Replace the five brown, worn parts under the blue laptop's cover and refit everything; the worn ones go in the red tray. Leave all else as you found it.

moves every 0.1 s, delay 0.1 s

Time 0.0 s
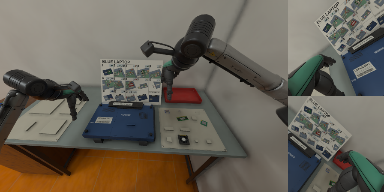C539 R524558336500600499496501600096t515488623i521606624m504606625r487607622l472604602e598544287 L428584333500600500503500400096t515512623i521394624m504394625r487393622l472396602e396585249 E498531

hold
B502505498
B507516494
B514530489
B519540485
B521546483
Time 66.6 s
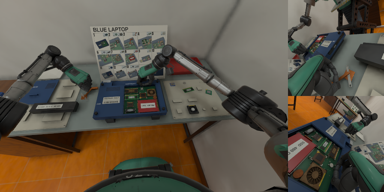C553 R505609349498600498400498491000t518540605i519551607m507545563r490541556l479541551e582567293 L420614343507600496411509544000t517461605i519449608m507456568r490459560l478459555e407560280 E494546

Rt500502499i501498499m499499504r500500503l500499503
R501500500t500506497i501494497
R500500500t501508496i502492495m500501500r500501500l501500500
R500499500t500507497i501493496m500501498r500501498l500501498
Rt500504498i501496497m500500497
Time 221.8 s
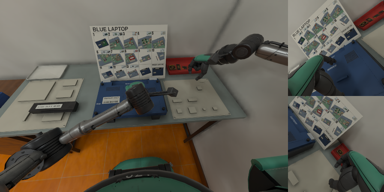C553 R568589349501600499458501591021t514522624i515572625m507544574r490540566l478539559e625531258 L496596320500599512518512402096t515508624i524396625m506395625r490460566l479461560e426588266 E494546

L455497498495501500500t500488500i500512500m500513500e464495485
L449502498494502500500t500494500i500510499m500506500e457493479
L448503498495502500500i500504500m500505500e458491475
L449503498495501500500t500498500i500499500m500501500e460489473
L449503498495501500500t499500500i500501500m500504500e461486472
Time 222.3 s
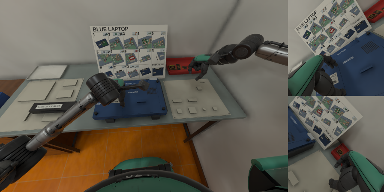C553 R568589349501600499458501591021t514522624i515572625m507544574r490540566l478539559e625531258 L469596319501600502515502401068t515494624i523410625m506410625r490460566l479461560e405584254 E494546

L448503498494501500500e463482471
L448502498494501500500
L449502498495501500500
L449503498495501500500
L449503499495501500500t501500500
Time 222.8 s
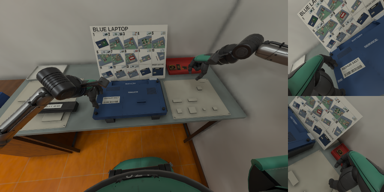C553 R568589349501600499458501591021t514522624i515572625m507544574r490540566l478539559e625531258 L441597317502600492513492401066t514494624i523412625m506413625r490460566l479461560e386572238 E494546

L449503499495502500500
L448503498494502500500
L448502498494501500500
L449502498495501499500
L449503498495501499500
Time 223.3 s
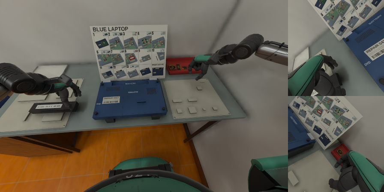C553 R568589349501600499458501591021t514522624i515572625m507544574r490540566l478539559e625531258 L416599316502598482510482402066t515494624i523412625m506413625r490460566l479461560e376556225 E494546

L449503498495501500500
L451504498495501500500
L461507499496501500500
L473509499
L486505499499500501500
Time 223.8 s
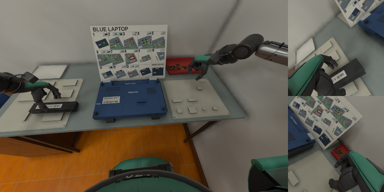C553 R568589349501600499458501591021t514522624i515572625m507544574r490540566l478539559e625531258 L392602315503597474508474404066t515494624i523412625m506413625r490460566l479461560e375551221 E494546

L496502499
hold
hold
L500512501499501500500
L500523502
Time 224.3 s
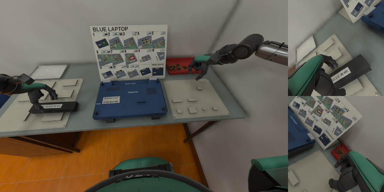C553 R568589349501600499458501591021t514522624i515572625m507544574r490540566l478539559e625531258 L390603315502596474508474404066t515494624i523412625m506413625r490460566l479461560e375551222 E494546

L500522502500501500500
L500515501
L500507500
hold
hold
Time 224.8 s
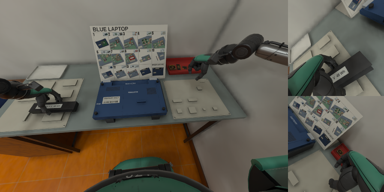C553 R568589349501600499458501591021t514522624i515572625m507544574r490540566l478539559e625531258 L390612316502596473506473404066t515494624i523412625m506413625r490460566l479461560e376554222 E494546

L500500500
Lt500497500i500504500m500503500
Lt500494500i500506500m500505500
hold
Lt500499500i500505500m500505500
Li500505500m500505500
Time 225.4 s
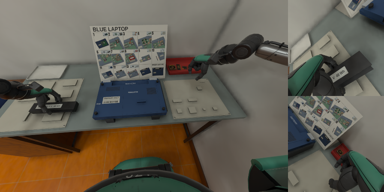C553 R568589349501600499458501591021t514522624i515572625m507544574r490540566l478539559e625531258 L390612316502596473506473404057t515491624i523419625m506418625r490460566l479461560e375554222 E494546

Li500505500m500505500
Lt500492500i500503500m500502500l500500499
Lt501474497i499509499m500508498r500500498l500500497
Lt503460491i499516498m500515496r500500497l501500497
Li499517497m500516495
Lt503467491i499519496m500518495r500500497l501499497
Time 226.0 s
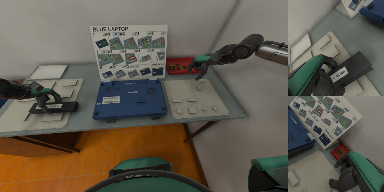C553 R568589349501600499458501591021t514522624i515572625m507544574r490540566l478539559e625531258 L389611316502596473507473404046t515483624i524422625m506422625r490460563l479461557e375554222 E494546

Lt503466490i498520496m500519495r500500497
L500501500t503465490i498521496m499519495
L500498499t503463489m499519495r500500497l500500498
L500494499t503461487m499519494l500500498
L500488500
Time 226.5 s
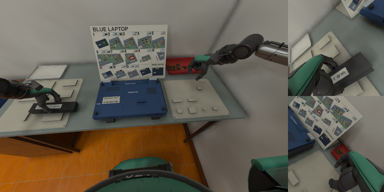C553 R568589349501600499458501591021t514522624i515572625m507544574r490540566l478539559e625531258 L390611315502596473506473404045t515484625i523424626m506424625r490460559l479460554e375553222 E494546

L500484500t504459486i498521495m500520494r500499498l500499498
L500482500
L500483500
L500489500m499521493r500499499l500499499
hold
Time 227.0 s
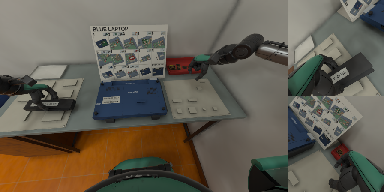C553 R568589349501600499458501591021t514522624i515572625m507544574r490540566l478539559e625531258 L389603316502596473507473404045t515483625i524424626m507423625r490459557l478459552e375550222 E494546

L500498500
Lr499499499
L500496500
L501483500
L505471502e496485503
L517473507e498492512
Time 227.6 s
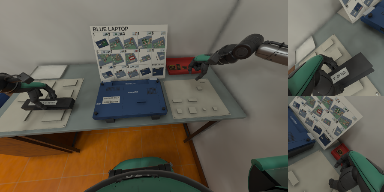C553 R568589349501600499458501591021t514522624i515572625m507544574r490540566l478539559e625531258 L390599316502596473507473404045t515483625i524424626m507423625r490458556l478458551e374547223 E494546

L529481512e503511521
L539489517e510529530
L545496519
L548498521500500499500
L548498521500499499500
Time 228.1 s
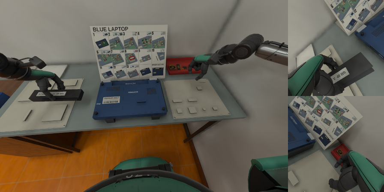C553 R568589349501600499458501591021t514522624i515572625m507544574r490540566l478539559e625531258 L408592324502596473507473404045t515483625i524424626m507423625r490458556l478458551e380560239 E494546

L548498521
L548499520
L548499520
L547499521500499500500
L547499521
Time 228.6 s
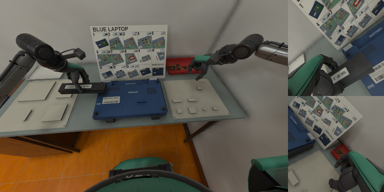C553 R568589349501600499458501591021t514522624i515572625m507544574r490540566l478539559e625531258 L437592336503596472508472404045t515483625i524424626m507423625r490458556l478458551e394569259 E494546

L548499520
L548499520500500499500
L548499520
L548499520500499499500
L547499520
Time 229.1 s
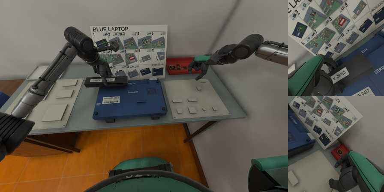C553 R568589349501600499458501591021t514522624i515572625m507544574r490540566l478539559e625531258 L462593347504596471509471405045t515483625i524424626m507423625r490458556l478458551e412570276 E494546

L547499520
L546500520
L534507514t505459486r500499499
L518516507
L505515502
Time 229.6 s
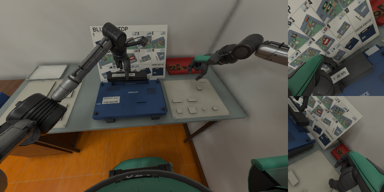C553 R568589349501600499458501591021t514522624i515572625m507544574r490540566l478539559e624531258 L482596356503596472509471405045t516484625i524424626m507423625r490457556l478458551e428568284 E494546

L500507500
hold
L500498499500499500500
hold
L500498500
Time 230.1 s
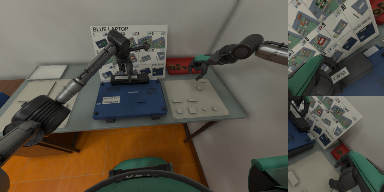C553 R568589349501600499458501591021t514522624i515572625m507544574r490540566l478539559e625531258 L482598355504596472510471405045t516484625i524424626m507423625r490457556l478458551e429569284 E494546

L499501500500501500500
L499505500
L500505500
L500502500
L500501500
